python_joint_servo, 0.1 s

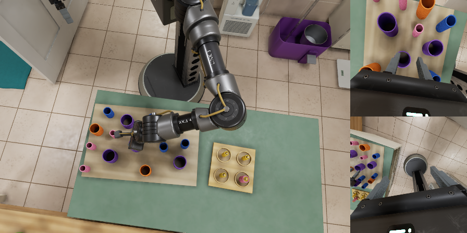R joints 134 -9 -108 86 -67 45 -172, 453 60 428, 0 0 -100, 0 -100 0, 110. L joints 90 86 -112 109 -47 -2 -104, 426 512 120, 32 -22 -92, -55 -83 0, 44. Torso joints 875. Camera 363 748 1101, -14 -25 -96, -91 41 3
right.servo_j([2.347, -0.160, -1.884, 1.501, -1.166, 0.793, -3.010])
right.gripper.move(0.110)
left.servo_j([1.572, 1.501, -1.953, 1.900, -0.817, -0.029, -1.809])
left.gripper.move(0.044)
torso.move(0.875)

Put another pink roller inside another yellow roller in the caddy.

right.servo_j([2.349, -0.159, -1.885, 1.498, -1.167, 0.797, -3.013])
left.servo_j([1.614, 1.367, -2.022, 1.829, -0.792, 0.034, -1.891])
torso.move(0.874)
